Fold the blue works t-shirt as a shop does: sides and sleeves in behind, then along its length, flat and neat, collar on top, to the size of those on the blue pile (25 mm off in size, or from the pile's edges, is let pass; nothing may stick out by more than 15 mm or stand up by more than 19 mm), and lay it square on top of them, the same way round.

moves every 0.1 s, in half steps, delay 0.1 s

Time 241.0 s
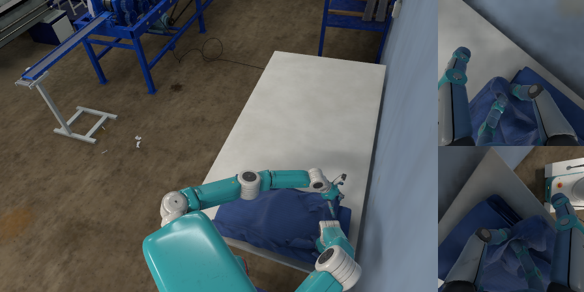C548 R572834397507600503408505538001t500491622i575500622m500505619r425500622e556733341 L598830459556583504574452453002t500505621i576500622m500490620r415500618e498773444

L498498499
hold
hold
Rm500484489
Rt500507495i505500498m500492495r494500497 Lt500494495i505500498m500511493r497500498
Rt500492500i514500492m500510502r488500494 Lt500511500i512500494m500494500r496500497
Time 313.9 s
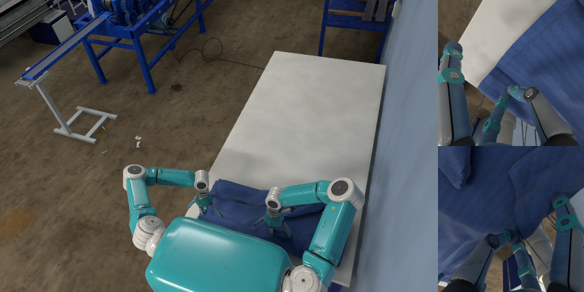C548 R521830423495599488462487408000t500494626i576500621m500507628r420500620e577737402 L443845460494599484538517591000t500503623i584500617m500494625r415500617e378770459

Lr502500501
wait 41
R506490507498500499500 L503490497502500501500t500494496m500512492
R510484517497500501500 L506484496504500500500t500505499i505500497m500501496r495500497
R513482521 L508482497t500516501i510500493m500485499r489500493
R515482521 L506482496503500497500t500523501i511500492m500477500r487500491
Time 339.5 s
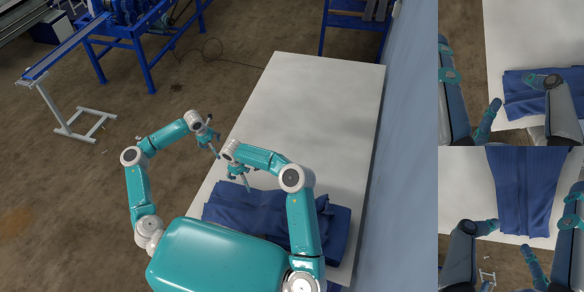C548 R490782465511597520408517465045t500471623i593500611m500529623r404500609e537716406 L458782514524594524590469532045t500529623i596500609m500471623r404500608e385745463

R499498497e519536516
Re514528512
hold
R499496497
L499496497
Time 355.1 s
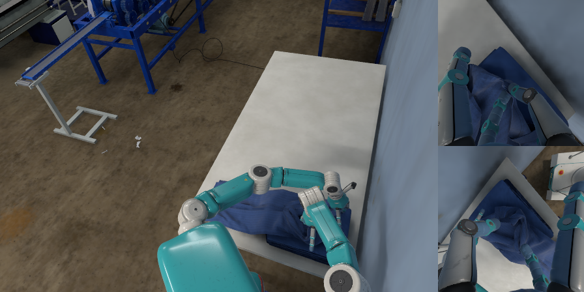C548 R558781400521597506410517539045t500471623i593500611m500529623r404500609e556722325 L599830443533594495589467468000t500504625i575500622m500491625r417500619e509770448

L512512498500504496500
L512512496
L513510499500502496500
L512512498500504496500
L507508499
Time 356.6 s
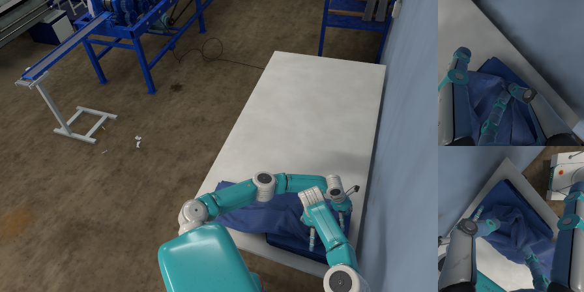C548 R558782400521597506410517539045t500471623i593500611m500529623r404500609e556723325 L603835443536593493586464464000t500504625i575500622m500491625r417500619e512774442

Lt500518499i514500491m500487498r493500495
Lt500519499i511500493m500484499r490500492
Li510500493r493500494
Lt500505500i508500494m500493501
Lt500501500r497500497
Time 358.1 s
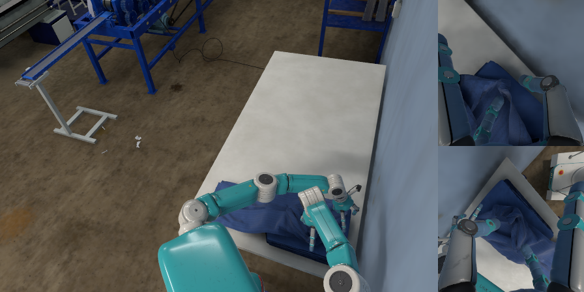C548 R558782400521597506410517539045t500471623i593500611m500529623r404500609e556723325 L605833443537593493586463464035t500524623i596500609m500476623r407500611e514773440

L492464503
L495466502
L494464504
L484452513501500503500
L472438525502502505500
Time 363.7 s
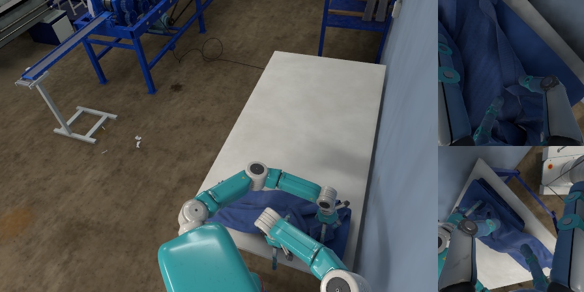C548 R524777383525596515411517542045t500471623i593500611m500529623r404500609e551708317 L581835430515599499588487454035t500524623i596500609m500476623r407500611e506770453

L499504497
L498504499
L498502499
hold
hold
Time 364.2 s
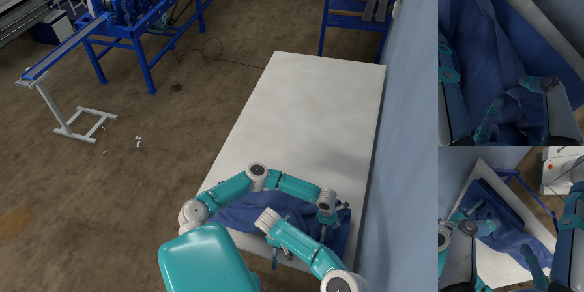C548 R524777383525596515411517542045t500471623i593500611m500529623r404500609e551708317 L581837430515599499588487454035t500524623i596500609m500476623r407500611e506772452

L498496499
Lt500495500m500506500
hold
Lt500495500m500506500
Lt500495500m500506500
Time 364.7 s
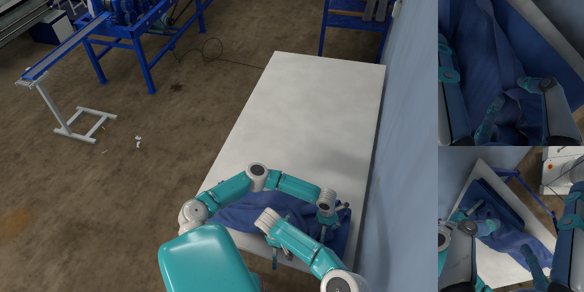C548 R524777383525596515411517542045t500471623i593500611m500529623r404500609e551708317 L581837430515599499588487454028t500521623i596500609m500479624r407500611e506772452

Lt500495500m500506500
Lt500495500m500506500
Lt500495500m500506500
Lt500495500m500506499
Lt500495500m500507499
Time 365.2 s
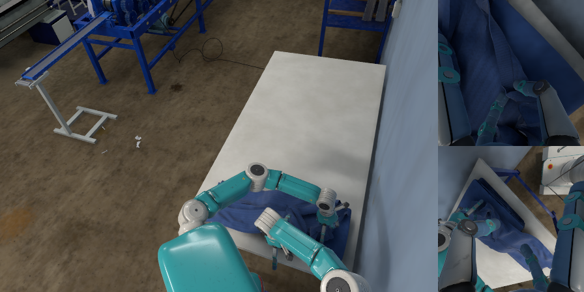C548 R524777383525596515411517542045t500471623i593500611m500529623r404500609e551708317 L581837430515599499588487454013t500513623i596500609m500487624r407500611e506772452

Lt500495500m500506500
Lt500495500m500505500
Lt500495500m500506501
Lt500494499m500507501
Lt500493499m500508500
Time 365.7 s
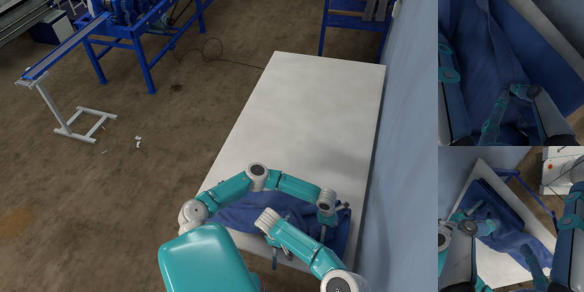C548 R524777383525596515411517542045t500471623i593500611m500529623r404500609e551708317 L581837430515599499588487454000t500507624i596500609m500493625r407500611e506772452

Lt500496498m500506497
Lt500493496i499500501m500514494r498500498
Lt500489493i496500503m500520490r501500500
Lt500488493i494500505m500522489r503500503
Lr504500503
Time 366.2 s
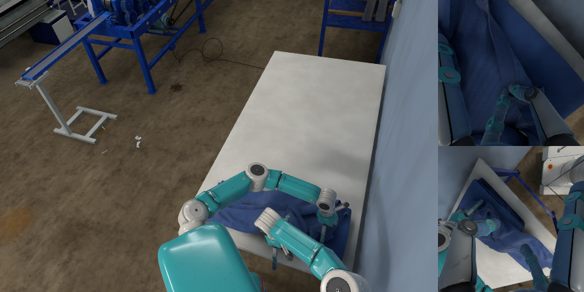C548 R524777383525596515411517542045t500471623i593500611m500529623r404500609e551708317 L581837430515599499588487454000t500505624i595500610m500495627r408500612e506772452

Li495500504r504500503
L499494497t500486492i495500504m500522488
L500488494499500497500t500485491i494500504m500524486r504500502
L503480488i494500504r502500502
L503478486498498495500m500524486r502500501
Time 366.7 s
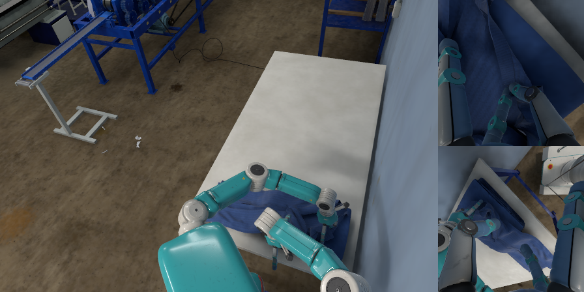C548 R524777383525596515411517542045t500471623i593500611m500529623r404500609e551708317 L581836429515599499587486454000t500506625i587500616m500496627r414500617e506771452

L502478484i496500502r504500502
L502478486498500495500i497500502
L504476484i497500502r504500502
L503476486499498497500i497500501r504500502
L502478486497498497500i499500500r504500502
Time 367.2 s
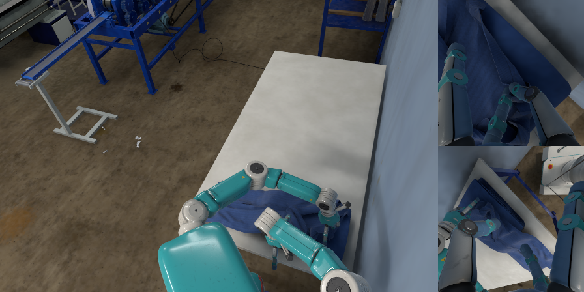C548 R524777383525596515411517542045t500471623i593500611m500529623r404500609e551708317 L583831425519598497587482454000t500506625i581500620m500496627r419500619e506769453

L499486493499500497500
L498494499i497500501r503500501
hold
Li496500502
L500496496
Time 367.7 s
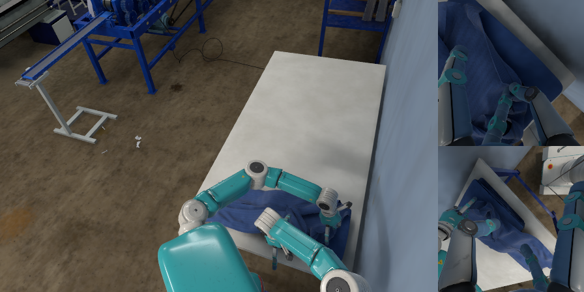C548 R524777383525596515411517542045t500471623i593500611m500529623r404500609e551708317 L583829424521598497587480455000t500506625i577500621m500496627r424500622e506768453

L501496487499500497500
L503496477497498492500
L504496474497498492500
L504496474496498494500
L505496472496498494500
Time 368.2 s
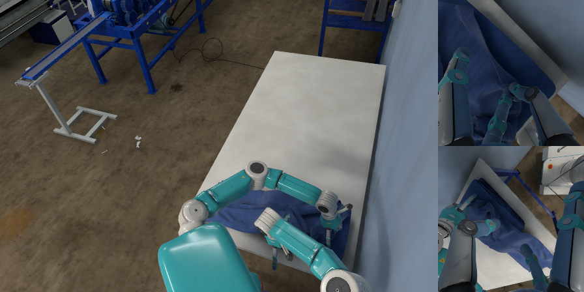C548 R524777383525596515411517542045t500471623i593500611m500529623r404500609e551708317 L584829420525597495587476456000t500506625i575500622m500496627r425500622e506769452

L504498474497498492500
L504496474497498492500
L504498476498498495500
L502502479498498495500
L500506483
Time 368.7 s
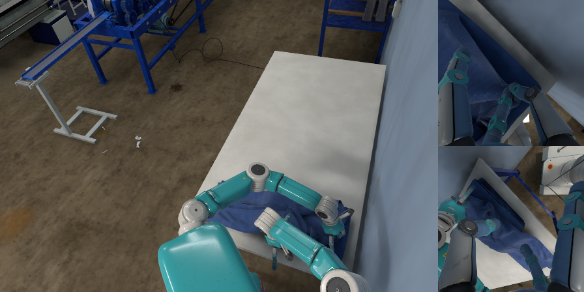C548 R524777383525596515411517542045t500471623i593500611m500529623r404500609e551708317 L586829412530595493586469459000t500506625i575500622m500496627r425500622e507770451

L502508484497498497500
L502508484497498497500
L502510484497498497500
L502508486
L502508486499498497500
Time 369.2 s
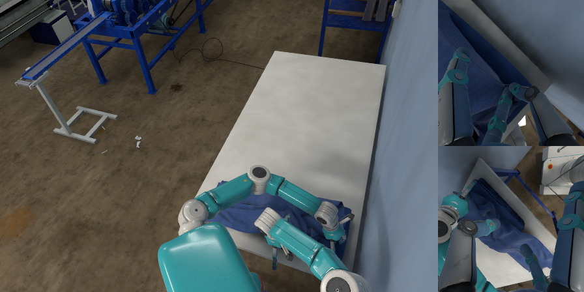C548 R524777383525596515411517542045t500471623i593500611m500529623r404500609e551708317 L587832408533594491585466461000t500506625i575500622m500496627r425500622e508773449

L502508486497498497500
L500504489
hold
hold
hold
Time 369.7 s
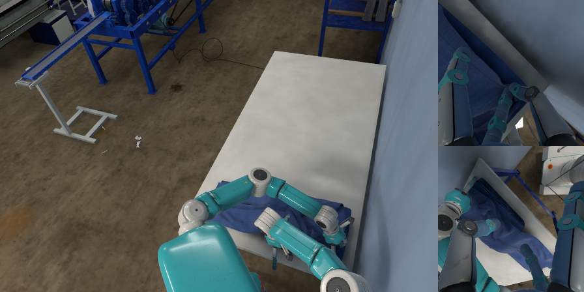C548 R524777383525596515411517542045t500471623i593500611m500529623r404500609e551708317 L588834405535593490585464462000t500506625i575500622m500496627r425500622e508775448

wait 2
L501496498m500523487
Lt500494495i506500497m500513493r494500497
L502496496t500509498i515500491m500493497r486500492
L502498496t500517499i515500491m500481496r481500488
L502498496t500518499i511500493m500478496
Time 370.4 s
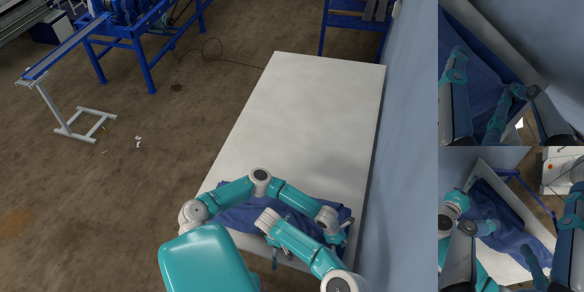C548 R524777383525596515411517542045t500471623i593500611m500529623r404500609e551708317 L588834405535593490585464462000t500508624i581500619m500496627r419500619e508775448

L502498496i509500493m500481497
Lt500504500i506500495m500491500r496500497
L501496498
L498486499m500500501
L497476503502500501500
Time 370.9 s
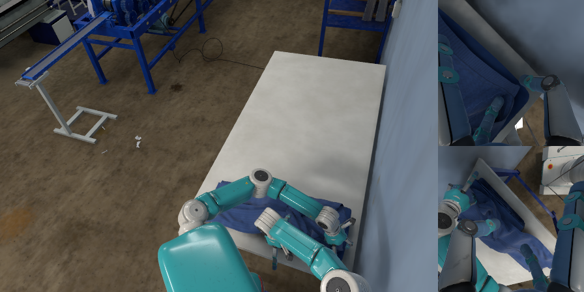C548 R524777383525596515411517542045t500471623i593500611m500529623r404500609e551708317 L589835405535593490585464462036t500525623i595500610m500475623r404500609e509775447

L495472507i501500499
L493472506
L495470507502498501500
L496470505
L494472504
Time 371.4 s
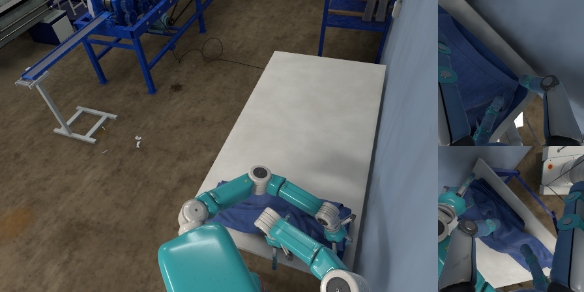C548 R524777383525596515411517542045t500471623i593500611m500529623r404500609e551708317 L588828406535593492586465462035t500524623i596500608m500476623r404500608e509771449

L493470508499500502500
L480456527500500504500
L467444545501502507500
L459438552501502507500
L459438552501502507500
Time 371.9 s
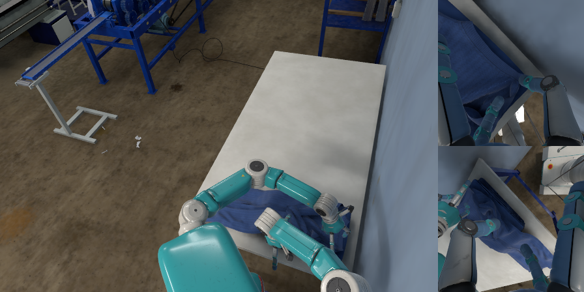C548 R525777383525596515411517542045t500471623i593500611m500529623r404500609e551708317 L584819412532595492587468462035t500524623i596500608m500476623r404500608e505765454

L460438551501502509500
L460438551501502509500
L459438552501502509500
L459436552501502509500
L459436552501502507500
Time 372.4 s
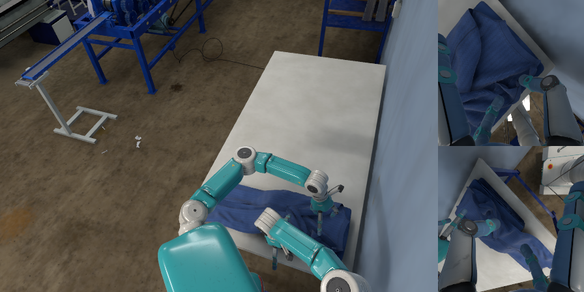C548 R524777383525596515411517542045t500471623i593500611m500529623r404500609e551708317 L573802427524597492588474460035t500524623i596500608m500476623r404500608e496756464

L463442548501500507500
L477462530500500504500
hold
hold
hold
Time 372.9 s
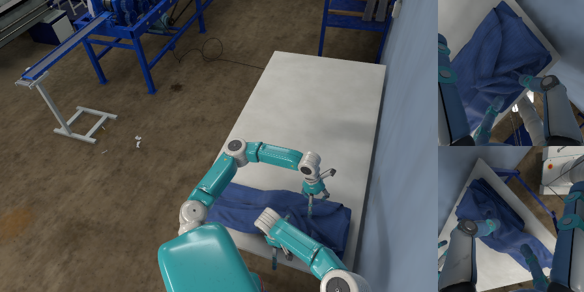C548 R524777383525596515411517542045t500471623i593500611m500529623r404500609e551708317 L565791436520598492589479459035t500524623i596500608m500476623r404500608e489750468

L501518481501500503500t500502500m500498500
L504540465
L507550457500500504500
L507548457502500505500
L507548457
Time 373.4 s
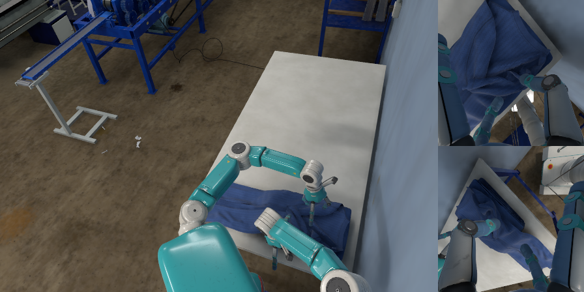C548 R524777383525596515411517542045t500471623i593500611m500529623r404500609e551708317 L567799430518598493589481459038t500526623i596500608m500474623r404500608e493753466

L507548457501500503500
L506546459501500503500
L506548459501500503500
L507548457501500503500
L505544461501500503500
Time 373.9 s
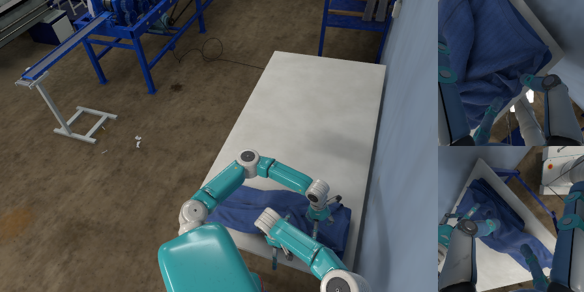C548 R524777383525596515411517542045t500471623i593500611m500529623r404500609e551708317 L569813419514599494590485459039t500526623i596500608m500474623r404500608e500760460

L502524475
hold
hold
hold
L498498499
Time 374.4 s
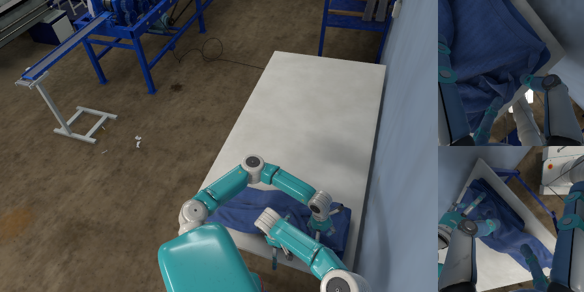C548 R524777383525596515411517542045t500471623i593500611m500529623r404500609e551708317 L569820414513599495590486459039t500526623i596500608m500474623r404500608e503764457

L498502499
L498506499
L499506497
L497506497
L497508497
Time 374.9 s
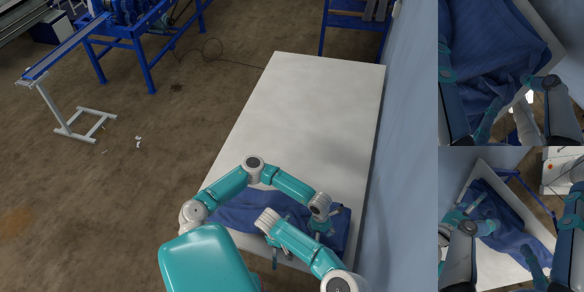C548 R524777383525596515411517542045t500471623i593500611m500529623r404500609e551708317 L569822413513599495590486459039t500526623i596500608m500474623r404500608e503765457

L499508497
L499508497
L496506498
L496506498
L498506499
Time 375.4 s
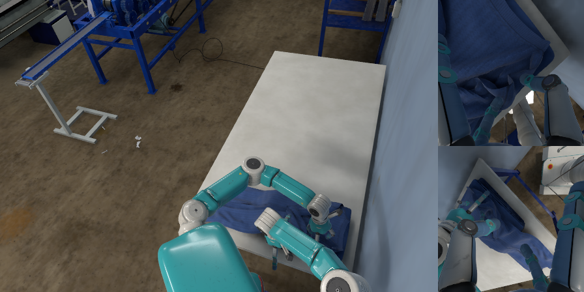C548 R524777383525596515411517542045t500471623i593500611m500529623r404500609e551708317 L569825413513599495590486459039t500526623i596500608m500474623r404500608e503766456

L499508497
L497508497
L497508497
L497508497
L497508497
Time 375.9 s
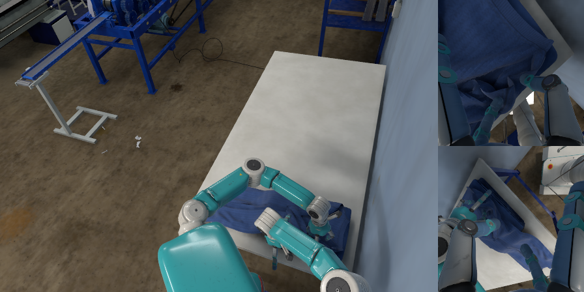C548 R524777383525596515411517542045t500471623i593500611m500529623r404500609e551708317 L569828412513599495590486459039t500526623i596500608m500474623r404500608e503768456

L497508497
L499506497
L498506499
L498508499
L498508499
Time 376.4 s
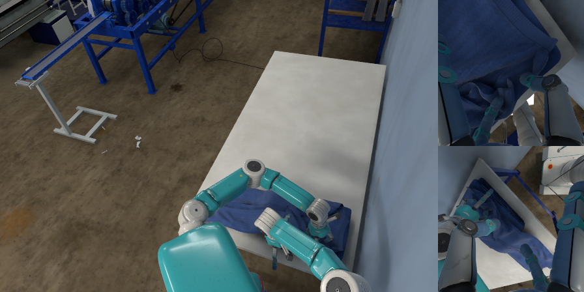C548 R524777383525596515411517542045t500471623i593500611m500529623r404500609e551708317 L569831412513599495590486459039t500526623i596500608m500474623r404500608e503770456

L498506499
L498506499
L498508499
L498508499
hold
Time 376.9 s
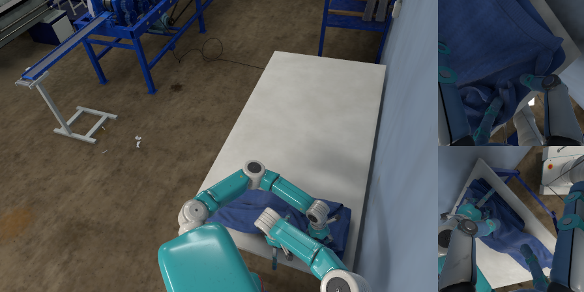C548 R524777383525596515411517542045t500471623i593500611m500529623r404500609e551708317 L569834412513599495590486459039t500526623i596500608m500474623r404500608e503771455

hold
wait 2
Lt500495500m500505500
hold
Lt500495500m500505500
Lt500495500m500505500
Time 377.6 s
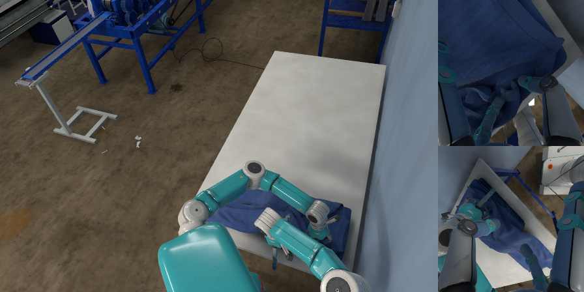C548 R524777383525596515411517542045t500471623i593500611m500529623r404500609e551708317 L569835412513599495590486459031t500522623i596500608m500478623r404500608e503772455

Lt500495500m500505500
Lt500495500m500505500
Lt500495500m500505500
Lt500495500m500505500
Lt500495500m500506500
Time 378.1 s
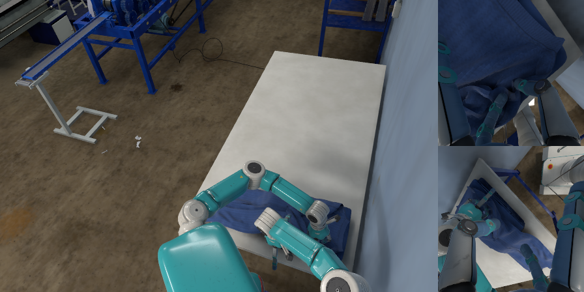C548 R524777383525596515411517542045t500471623i593500611m500529623r404500609e551708317 L569835412513599495590486459017t500515623i596500608m500484623r404500608e503772455

Lt500495500m500506500
Lt500495500m500506500
Lt500495500m500506500
Lt500495500m500506500
Lt500495500m500507500
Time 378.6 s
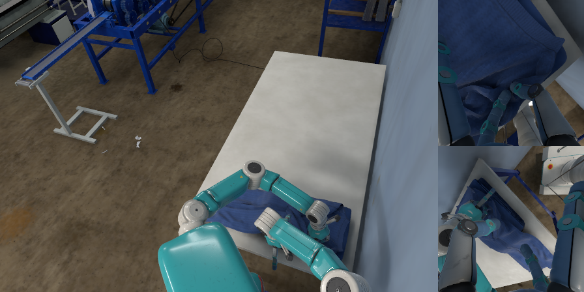C548 R524777383525596515411517542045t500471623i593500611m500529623r404500609e551708317 L569835412513599495590486459002t500507623i596500608m500492624r404500608e503772455

Lt500494499m500508501
Lt500493499m500509500
Lt500496497m500509496
Lt500492496i497500503m500516493r502500502
Lt500489493i495500504m500521489r505500504
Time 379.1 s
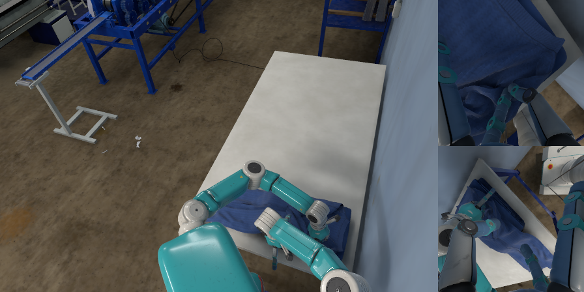C548 R524777383525596515411517542045t500471623i593500611m500529623r404500609e551708317 L569835412513599495590486459000t500504624i596500608m500496627r404500609e503772455

Li495500504r507500505
Li495500504r506500504
L501492498t500487492i495500504m500524487r505500504
L503484499499500497500i495500504m500525486r506500504
L505476498i494500504
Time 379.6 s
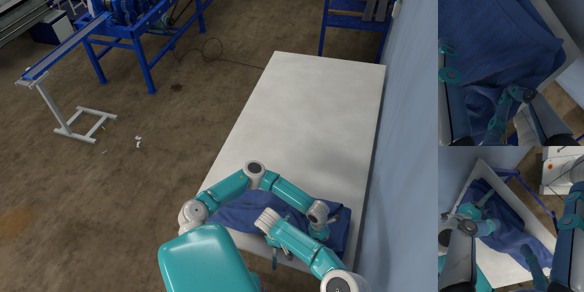C548 R524777383525596515411517542045t500471623i593500611m500529623r404500609e551708317 L569834412513599495590486459000t500503624i589500614m500496627r412500615e503772455

L507474499497500497500i494500504r506500504
L507476499498500495500i495500503r506500503
L506476500498500495500i495500503r506500503
L505476498
L505476498500500496500t500499499i499500500m500503498r499500500
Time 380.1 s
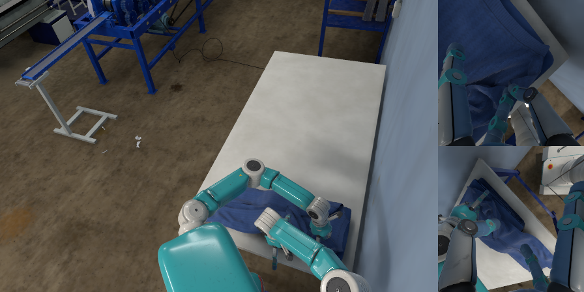C548 R524777383525596515411517542045t500471623i593500611m500529623r404500609e551708317 L571828412517598493589482459000t500503624i582500619m500496627r421500620e503769456

L509480499498500495500i506500496m500501496r491500495
L512488503i511500493r488500493
L515494506499500497500t500497498i511500492m500503495r488500492
L516496504t500493496m500510492r493500495
L516496504499500497500t500492496i502500498m500515491
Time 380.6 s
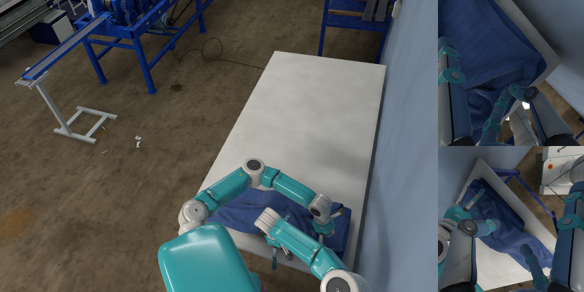C548 R524777383525596515411517542045t500471623i593500611m500529623r404500609e551708317 L575826413520598491589478459000t500503623i591500613m500493625r409500613e503768456

L516496504498500495500t500492495i500500499m500516490r501500501
L511498505t500493496i499500500m500515491r503500502
L504498502
Lt500493496i501500499m500516491r502500502
Lr504500503
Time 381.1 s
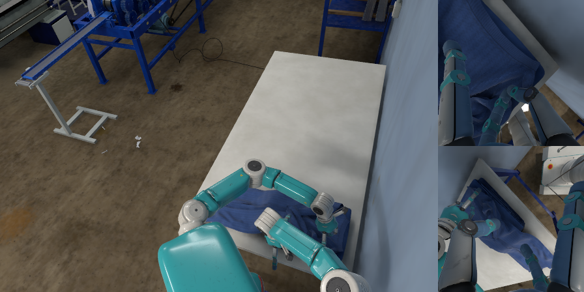C548 R524777383525596515411517542045t500471623i593500611m500529623r404500609e551708317 L578826413522597490588476460000t500502622i586500617m500494625r411500614e504769455

Li503500498r505500503
Lr503500502
Li503500498r502500501
Lr502500501
hold
Lr502500501
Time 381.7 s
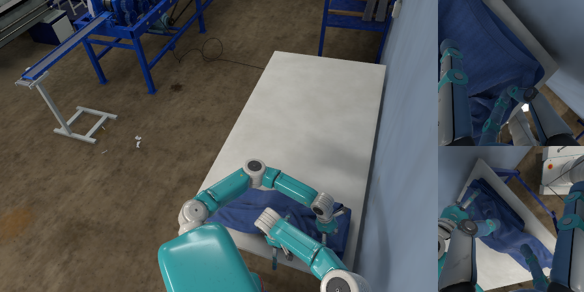C548 R524777383525596515411517542045t500471623i593500611m500529623r404500609e551708317 L578826413522597490588476460000t500501622i588500616m500494625r417500618e504769455

Lr502500501
hold
hold
hold
hold
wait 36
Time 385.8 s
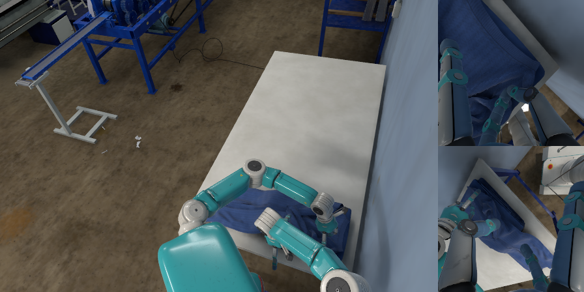C548 R524777383525596515411517542045t500471623i593500611m500529623r404500609e551708317 L578826413522597490588476460000t500501622i588500616m500494625r418500619e504769455

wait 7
L490492498501500503500t500494496m500515491
L481490499502500505500t500501499i502500498m500507494r496500498
L479490498504500506500t500515501i506500495m500492498r490500494
L479490498504500506500t500520501i507500494m500481499r489500492
L479490498504500506500t500520501m500480500r491500493
L479490498502502505500t500513500r496500497
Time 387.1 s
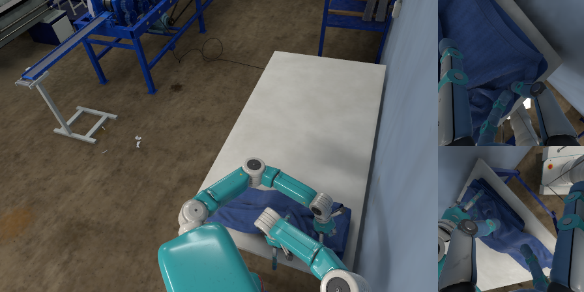C548 R524777383525596515411517542045t500471623i593500611m500529623r404500609e551708317 L574824413518598493589481459012t500514623i590500614m500488623r409500613e504767456

L477490497501500507500i505500495
L479490498502500505500r497500497
L487492499503500503500r497500497
hold
hold
